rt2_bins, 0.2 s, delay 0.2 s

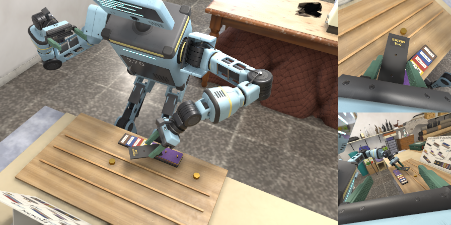R 381 -208 1080, 34 94 -7, 94 -34 -4, 110. L 559 241 843, 38 -51 -77, -80 -60 0, 57. Camera 1271 534 1723, -71 -23 -67, -38 92 8

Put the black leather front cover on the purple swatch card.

0 128 128 128 128 128 128 0 118 140 127 129 127 100 147
